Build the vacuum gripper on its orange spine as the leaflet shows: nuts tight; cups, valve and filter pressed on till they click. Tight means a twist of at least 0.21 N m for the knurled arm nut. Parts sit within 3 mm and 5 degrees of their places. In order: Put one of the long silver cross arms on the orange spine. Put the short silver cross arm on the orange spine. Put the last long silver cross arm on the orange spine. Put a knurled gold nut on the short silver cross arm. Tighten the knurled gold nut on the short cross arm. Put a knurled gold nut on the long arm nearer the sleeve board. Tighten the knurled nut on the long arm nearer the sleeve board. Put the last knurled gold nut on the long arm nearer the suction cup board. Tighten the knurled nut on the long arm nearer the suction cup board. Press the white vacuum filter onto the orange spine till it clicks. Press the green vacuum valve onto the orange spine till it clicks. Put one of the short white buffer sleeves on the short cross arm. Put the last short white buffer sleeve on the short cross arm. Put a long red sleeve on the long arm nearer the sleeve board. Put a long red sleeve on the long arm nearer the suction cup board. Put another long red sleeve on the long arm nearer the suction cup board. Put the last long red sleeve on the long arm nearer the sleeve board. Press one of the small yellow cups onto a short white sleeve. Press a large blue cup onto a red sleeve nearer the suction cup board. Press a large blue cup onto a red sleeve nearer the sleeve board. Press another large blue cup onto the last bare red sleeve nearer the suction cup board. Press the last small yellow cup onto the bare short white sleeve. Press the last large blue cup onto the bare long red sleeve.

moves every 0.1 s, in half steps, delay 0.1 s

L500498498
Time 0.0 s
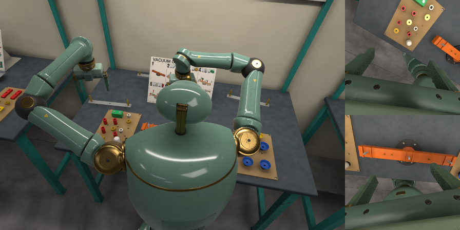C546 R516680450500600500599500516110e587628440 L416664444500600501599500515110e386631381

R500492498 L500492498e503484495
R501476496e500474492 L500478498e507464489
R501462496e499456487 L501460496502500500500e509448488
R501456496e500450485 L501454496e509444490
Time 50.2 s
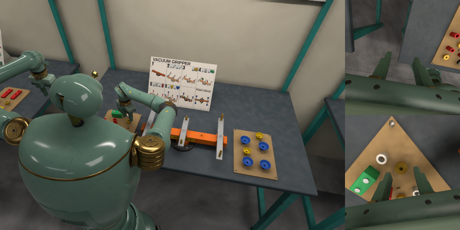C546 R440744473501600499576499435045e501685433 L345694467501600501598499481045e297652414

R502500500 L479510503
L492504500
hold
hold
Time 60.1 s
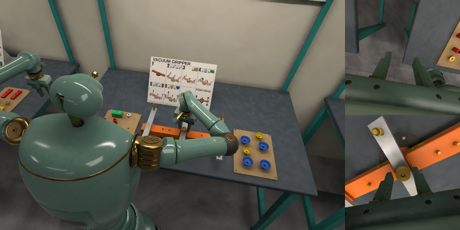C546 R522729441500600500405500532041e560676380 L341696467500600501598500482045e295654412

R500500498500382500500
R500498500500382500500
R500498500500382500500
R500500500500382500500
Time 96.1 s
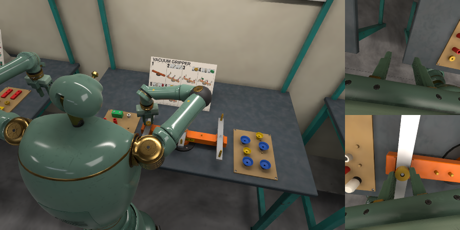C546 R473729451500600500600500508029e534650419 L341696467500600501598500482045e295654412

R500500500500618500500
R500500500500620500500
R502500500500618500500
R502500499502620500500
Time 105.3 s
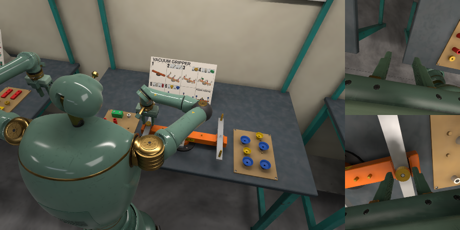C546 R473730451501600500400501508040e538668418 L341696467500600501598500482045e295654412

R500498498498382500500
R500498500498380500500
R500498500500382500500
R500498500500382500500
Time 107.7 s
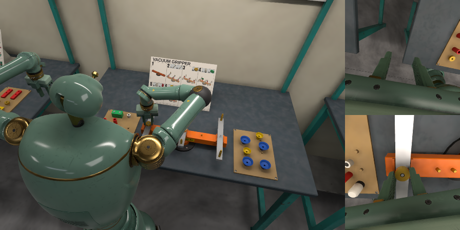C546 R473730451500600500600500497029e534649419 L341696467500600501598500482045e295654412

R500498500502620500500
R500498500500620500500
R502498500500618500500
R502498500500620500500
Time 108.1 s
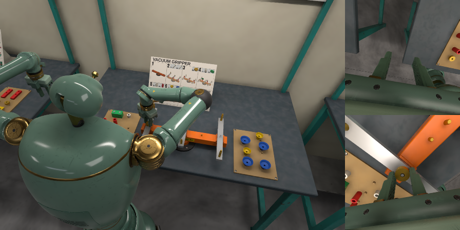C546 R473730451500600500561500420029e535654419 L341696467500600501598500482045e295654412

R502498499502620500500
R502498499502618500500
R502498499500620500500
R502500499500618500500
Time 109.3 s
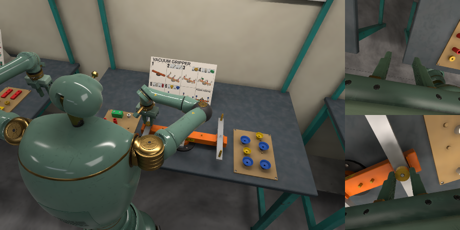C546 R473730451500600500410501544029e538670418 L341696467500600501598500482045e295654412

R502500499502620500500
R502500499500620500500
R502500499500618500500
R500500498500618500500
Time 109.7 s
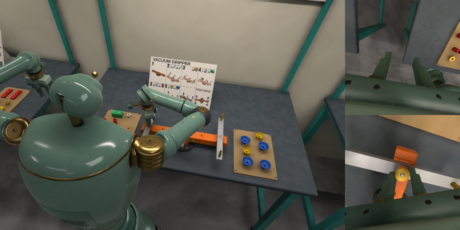C546 R473730451500600500479500598029e537677417 L341696467500600501598500482045e295654412

R500500498500618500500
R500500498500602500515
R500500498500522500511
R500500500500436500500
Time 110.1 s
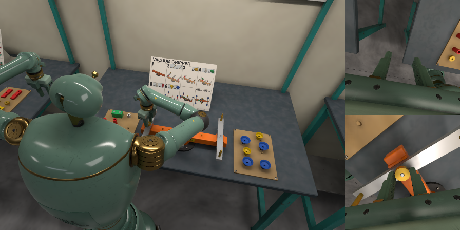C546 R473730451501600500552500586044e536683416 L341696467500600501598500482045e295654412

R500498500500396500500
R500498498500390500500
R500500498500388500500
R500500500498390500500
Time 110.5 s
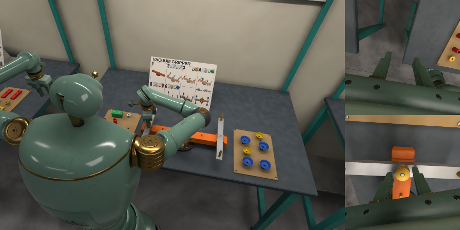C546 R473730451501600500480500598040e537678417 L341696467500600501598500482045e295654412

R500498500498388500500
R498498500500390500500
R499498498500390500500
R500498498500390500500
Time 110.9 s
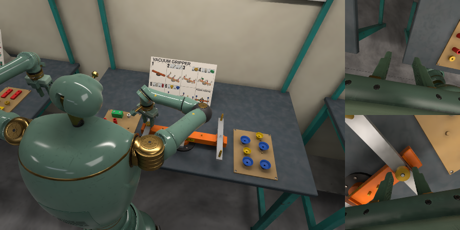C546 R473730451501600500414501550040e538672417 L341696467500600501598500482045e295654412

R500498500500392500500
R500498500500390500500
R500498500498390500500
R500500498498390500500
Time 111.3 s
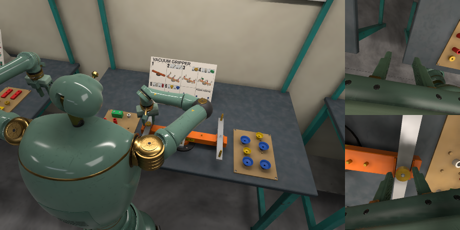C546 R473730451501600500404501470040e538666418 L341696467500600501598500482045e295654412

R500500500500388500500
R500498500500390500500
R499498498500390500500
R499498498498390500500
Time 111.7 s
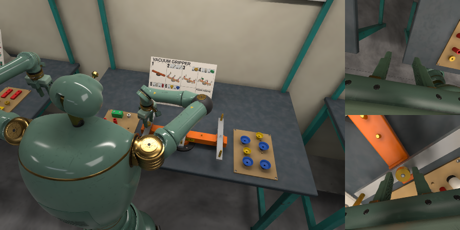C546 R474730451501600500458501409040e537660419 L341696467500600501598500482045e295654412

R500498500498392500500
R500498500500390500500
R500500498500390500500
R500500498498392500500
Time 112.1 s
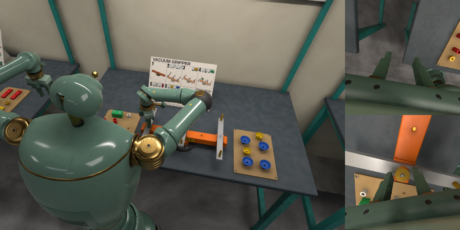C546 R473730451501600500539500408040e536656419 L341696467500600501598500482045e295654412

R500498500498390500500
R500498502500388500500
R500500500500392500500
R500500498500404500481
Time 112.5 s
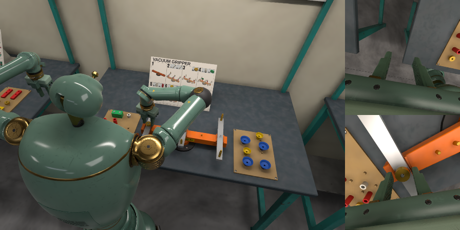C546 R473730451500600500594500466040e534651419 L341696467500600501598500482045e295654412

R500498498500482500500
R500498498500564500500
R500498498500604500500
R500498498500612500500
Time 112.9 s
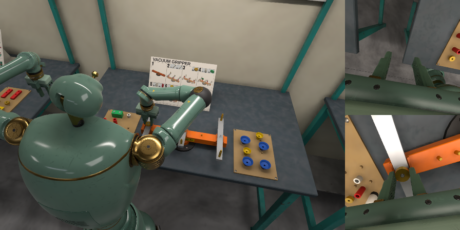C546 R473730451500600500593500462029e534651419 L341696467500600501598500482045e295654412

R500498498500610500490
R500498498500610500500
R500498498500608500500
R500498498500610500500
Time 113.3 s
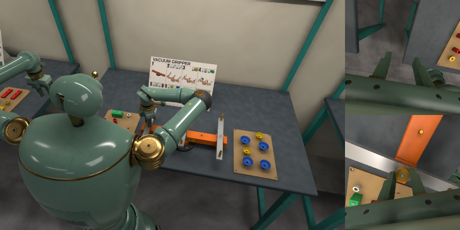C546 R473730451501600500535500406029e535655419 L341696467500600501598500482045e295654412

R500498498502612500500
R500498498502610500500
R500498498502610500500
R500498498502610500500
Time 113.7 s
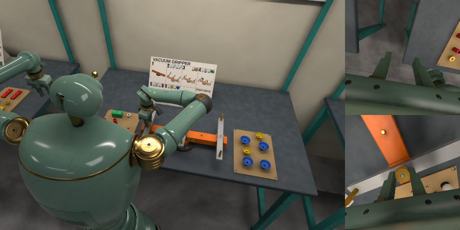C546 R473730451501600500454500411029e536660419 L341696467500600501598500482045e295654412

R500498498502610500500
R500498498502608500500
R502498499502612500500
R502498499500612500500
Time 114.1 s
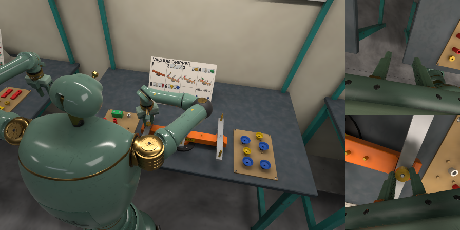C546 R473730451500600500404500474029e537665418 L341696467500600501598500482045e295654412

R502498499500610500500
R502498499500608500500
R502500499500610500500
R502500499500610500500
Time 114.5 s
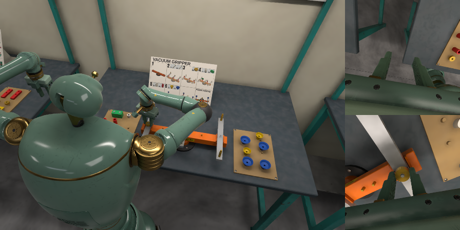C546 R473730451500600500415500552029e538671418 L341696467500600501598500482045e295654412

R502500499500614500500
R502500499500614500500
R500500498500610500500
R500500498500604500500
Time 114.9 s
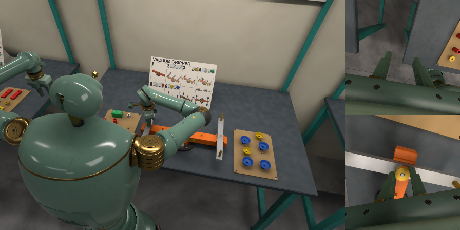C546 R473730451500600500481500598030e538677417 L341696467500600501598500482045e295654412

R500500498500566500500
R499500498500524500500
hold
hold
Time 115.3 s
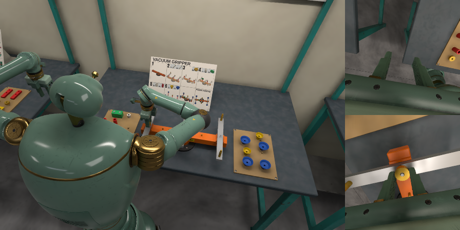C546 R474730451500600500520500598029e537680416 L341696467500600501598500482045e295654412

R500500500500532500500
R500500500500556500500
R500500500500542500500
hold
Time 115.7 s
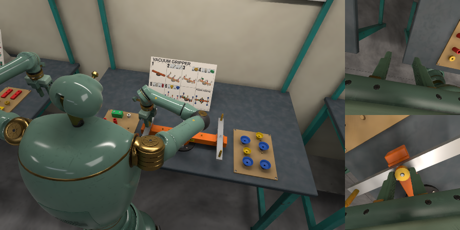C546 R473730451500600500543500590030e537682416 L341696467500600501598500482045e295654412

hold
R500500500500500500515
hold
hold
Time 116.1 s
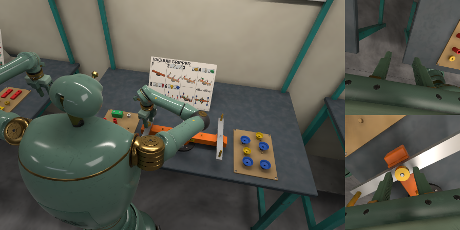C546 R473730451500600500545500589044e537683416 L341696467500600501598500482045e295654412

hold
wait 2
R492476498500496500500
R480456497500490500500
R453460492502478500500
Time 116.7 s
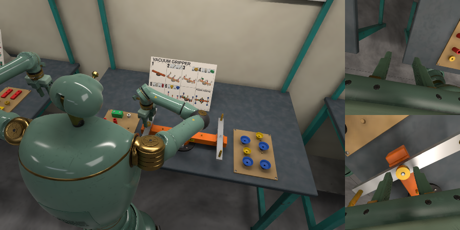C546 R472727451500600500543500590044e536682416 L341696467500600501598500482045e295654412

R425482487500464500500
R408502487500456500500
R402516487500452500500
R401522485500450500500
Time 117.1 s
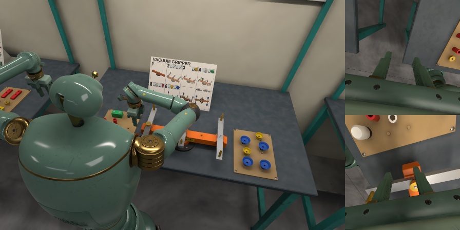C546 R456724448500600500517500599044e526679425 L341696467500600501598500482045e295654412

R399522484500448500500e412512535
R399522484501450502500
R399524484500450502500
R401522485500450502500
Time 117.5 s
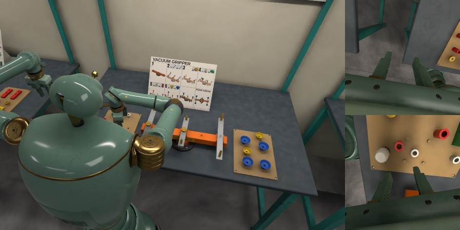C546 R434730445501600500479500598044e508680433 L341696467500600501598500482045e295654412

R399522484501450502500
R405526486502454500500
R415530486500458500500
R440530491500470502500
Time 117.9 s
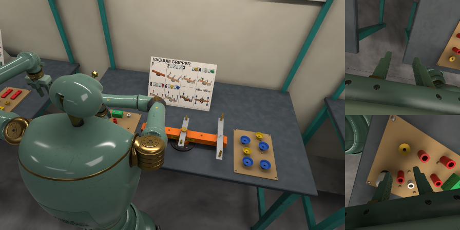C546 R413735442501600500446501584044e487681436 L341696467500600501598500482045e295654412

R468526496501484502500
R488516499501492502500
hold
hold
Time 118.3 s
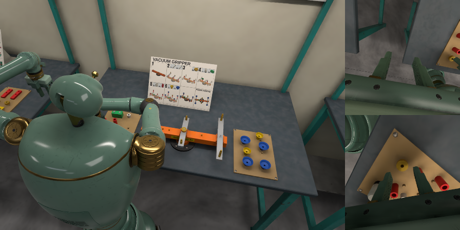C546 R407740441501600500436500577044e479683435 L341696467500600501598500482045e295654412

hold
R500516498
R500534498
R502542499
R500540500
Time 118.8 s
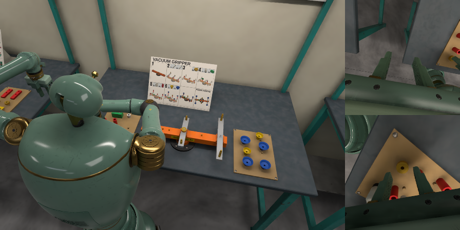C546 R407743441500600500436500577044e479685435 L341696467500600501598500482045e295654412

R500530500
R500518498
hold
hold
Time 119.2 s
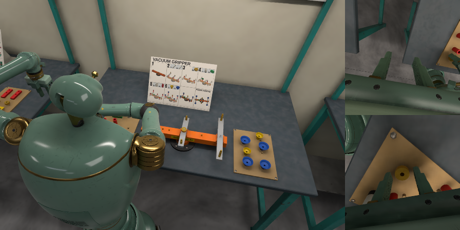C546 R407750441500600500436500577044e479689433 L341696467500600501598500482045e295654412

hold
R500500500500500500474
hold
hold
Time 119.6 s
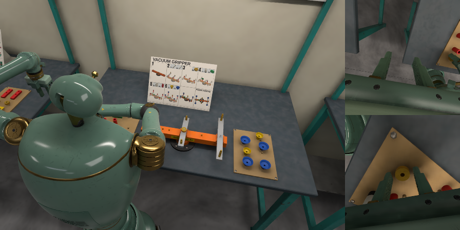C546 R407750441500600500436500577030e479689433 L341696467500600501598500482045e295654412

hold
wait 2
R504470499
R511438499500496500500
R527418499500486500500
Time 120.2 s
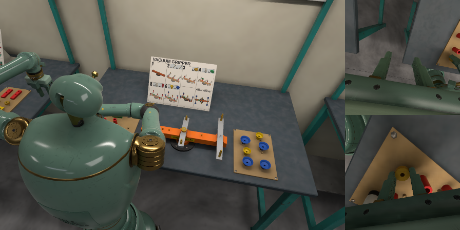C546 R407748441500600500436500577029e479688434 L341696467500600501598500482045e295654412

R546416497500476500500
R567424497500466500500
R583442497498458500500e582458503
R596460496498452500500
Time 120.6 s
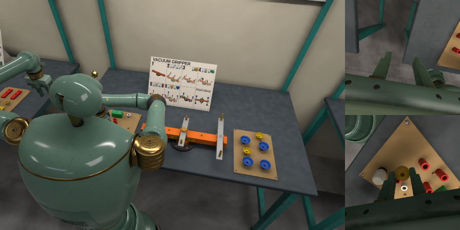C546 R416731440500600501424499565029e489676437 L341696467500600501598500482045e295654412

R602474495499448498500
R605482494500446498500
R607490494500446500500
R609494495498446500500
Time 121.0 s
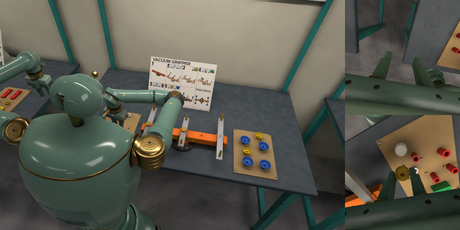C546 R438725440499600501405499532029e510669434 L341696467500600501598500482045e295654412

R607494494499446498500
R607492494500446498500
R607492494500446498500
R607494493499446498500
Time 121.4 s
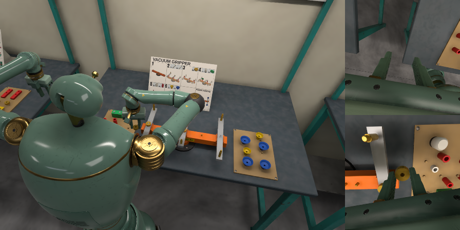C546 R461723439499600500400499492029e532663423 L341696467500600501598500482045e295654412

R607494494498446500500
R605494494500446500500
R607492494500446498500
R609492495500444498500
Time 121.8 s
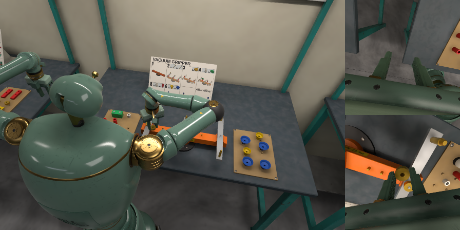C546 R483722437499600500411499454029e549658406 L341696467500600501598500482045e295654412

R607494494500446498500
R609494495499446498500
R609494495499446498500
R609494495500446500500
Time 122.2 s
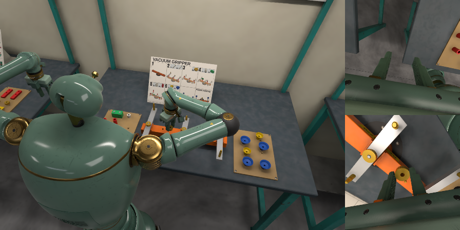C546 R506721436500600500437500422029e559657386 L341696467500600501598500482045e295654412

R607494494500446500500
R607492493499446498500
R607494494499446498500
R609494495500446498500
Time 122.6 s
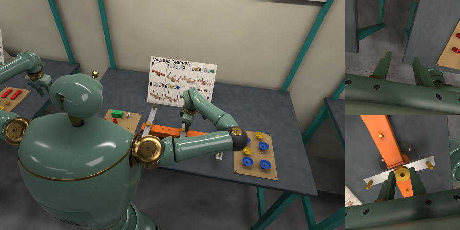C546 R529719435499600500473500404029e563658371 L341696467500600501598500482045e295654412

R609494495500446498500
R609494493500446498500
R607498494499446498500
R604502496499448498500
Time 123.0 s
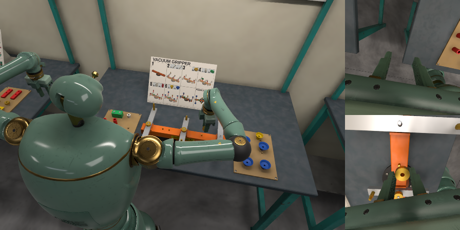C546 R552718434499600500513500401029e564661362 L341696467500600501598500482045e295654412

R594506495500454498500
R569510495500466498500
R545512495500478498500
R521510497
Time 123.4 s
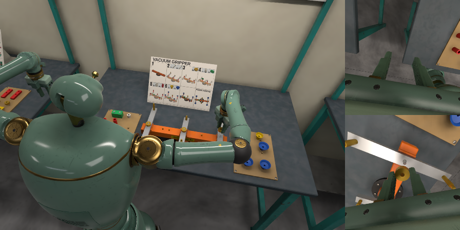C546 R571719433499600500545500411029e564661361 L341696467500600501598500482045e295654412

hold
hold
hold
R500498500500498500500
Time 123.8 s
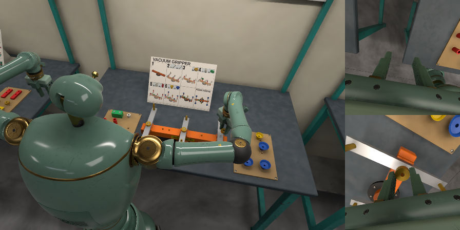C546 R574721433500600500549500413029e564661361 L341696467500600501598500482045e295654412

R500500500
R492510498
R485520494
R489522495
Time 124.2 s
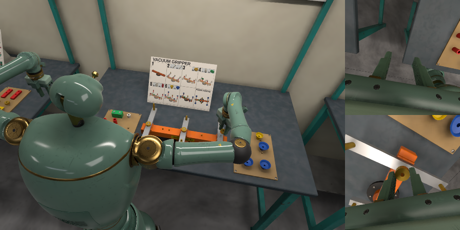C546 R573722433500600500550500413029e564662361 L341696467500600501598500482045e295654412

R497520497
R498520500
R500520500
R500516500
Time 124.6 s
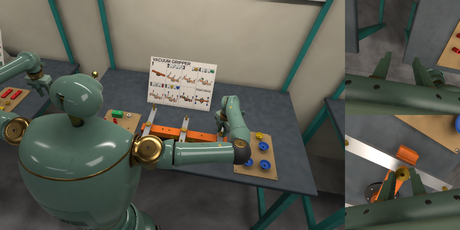C546 R572727433500600499550500413029e564662361 L341696467500600501598500482045e295654412

R500508500
hold
hold
R502502500500548498500
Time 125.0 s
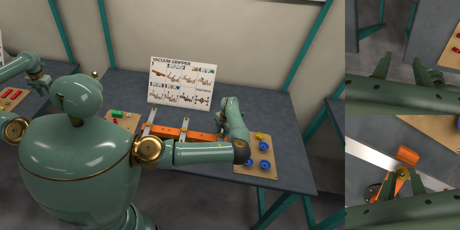C546 R571729433500600499550500413029e564663361 L341696467500600501598500482045e295654412

R502502500500596498500e502496500
R502502500500614500500
R502502500500618500500
R502502500500616500500
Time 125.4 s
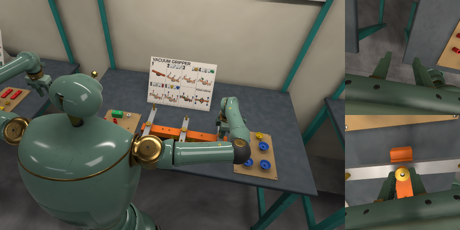C546 R571729433500600500474500403029e564662362 L341696467500600501598500482045e295654412

R502502499500616500500
R502502499500614500500
R500502498500614500500
R500502498500614500500
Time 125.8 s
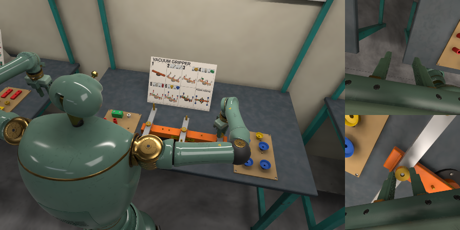C546 R571729433500600500415500448029e564663361 L341696467500600501598500482045e295654412

R500502498500616500500
R500500498500616500500
R500500498500614500500e501496502
R500500498500614500500
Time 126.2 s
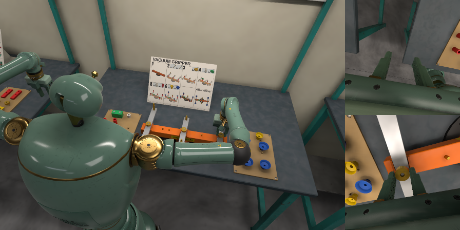C546 R572729433500600500405500531029e564663361 L341696467500600501598500482045e295654412

R500500498500614500500
R500500498500616500500
R500500500500616500500
R500500500500614500500
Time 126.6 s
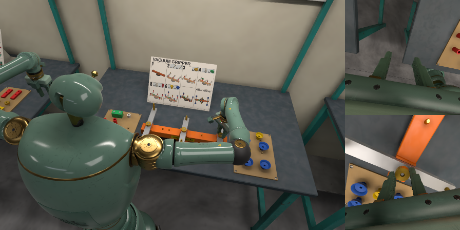C546 R572729433500600500462500592029e564663361 L341696467500600501598500482045e295654412

R500500500500616500500
R500500500500614500500
R500500500500614500500
R500500500502616500500
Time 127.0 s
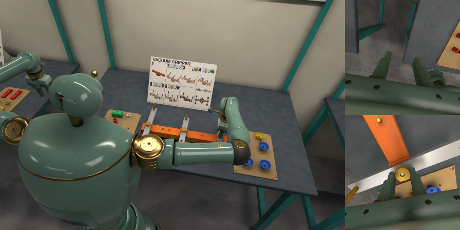C546 R572729433501600499546500589029e564664361 L341696467500600501598500482045e295654412

R500500500502614500500
R500500500500614500500
R500500500500616500500
R500500500500614500500
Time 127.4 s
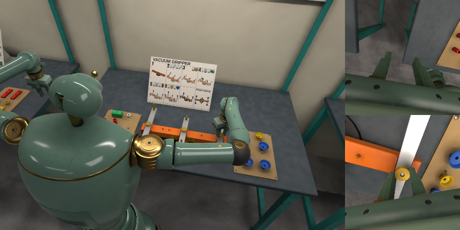C546 R571729433500600499597500523029e564664361 L341696467500600501598500482045e295654412

R500500500500598500514
R502500500500518500511e502496499
R500500500500432500500
R500498500502390500500
